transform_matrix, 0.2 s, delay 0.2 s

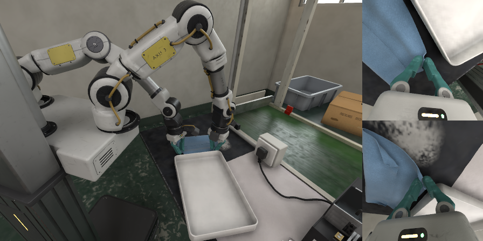R 273 -466 24, -3 6 -100, -33 -94 -5, 2. L 212 -330 22, -5 -20 -98, -93 36 -3, 2. Camera -322 -505 522, 81 26 -53, 31 -95 0
right matrix: 0.945 -0.326 -0.030 0.273 -0.324 -0.944 0.064 -0.466 -0.049 -0.051 -0.997 0.024; gripper: 0.002
left matrix: -0.359 -0.932 -0.046 0.212 -0.910 0.360 -0.203 -0.330 0.206 -0.031 -0.978 0.022; gripper: 0.002

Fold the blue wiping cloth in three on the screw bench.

right matrix: 0.706 -0.703 -0.083 0.285 -0.688 -0.709 0.152 -0.458 -0.166 -0.050 -0.985 0.038; gripper: 0.000
left matrix: 0.080 -0.997 0.016 0.224 -0.958 -0.081 -0.275 -0.327 0.275 0.007 -0.961 0.037; gripper: 0.000
